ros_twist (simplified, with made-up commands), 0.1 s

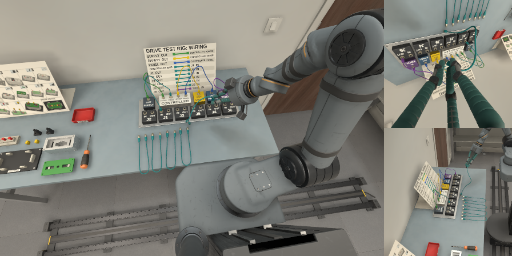R 447 -11 298, 43 40 -80, -63 77 5, 17. Base. Head -8 62. Camera 3 160 908, 46 -7 -88, -14 -99 0

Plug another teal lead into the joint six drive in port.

twist: {linear: {x: -0.011, y: -0.277, z: 0.038}, angular: {x: 0.18, y: 0.13, z: -0.47}}
gripper: {position: 0.000}
cmd_vel: {linear: {x: 0.000, y: 0.000}, angular: {z: 0.00}}
head: {pan: 0.00, tilt: 0.00}
